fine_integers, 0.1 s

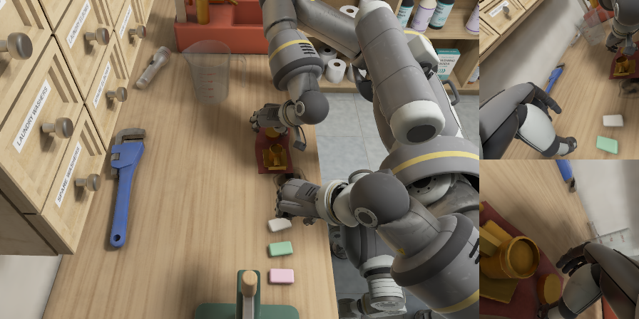R 546 -68 21, -10 -38 -92, 97 -26 0, 58, tips 12 3 104, 18 73 105, 3 73 105, -10 74 103, -23 75 92. L 520 270 185, 8 -6 -99, -81 57 -10, 25, tips 13 -13 104, 13 -66 105, 5 -36 62, -8 -34 55, -18 -33 50. Camera 606 612 773, 2 -61 -79, -100 -3 0
54589,-6812,2067,22672,17415,-4620,5758,1233,302,10400,1763,7317,10503,283,7324,10532,-1043,7393,10259,-2265,7463,9179,52000,27038,18504,-14282,27460,-1459,2533,1265,-1323,10421,1260,-6597,10508,501,-3636,6243,-842,-3381,5516,-1811,-3276,5014

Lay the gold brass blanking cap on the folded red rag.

54588,-6814,2517,22672,17416,-4622,5617,1240,410,10393,1757,7288,10499,287,7344,10534,-1039,7413,10259,-2347,7558,9183,52000,27044,18500,-14282,27460,-1458,2523,1247,-1281,10420,1265,-6579,10507,502,-3637,6254,-847,-3370,5500,-1757,-3279,4955
